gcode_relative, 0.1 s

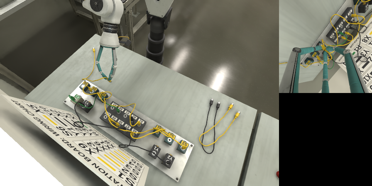R 513 -52 137, 58 11 -81, 81 6 59, 14, tips 0 -22 199, 9 4 201, -7 4 200. Base. Camera 772 260 688, -40 -22 -89, -45 89 -2

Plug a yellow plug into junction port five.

G91 G1 X16.1 Y12.9 Z-7.4 A0.0 B-0.2 C0.4 S0.5
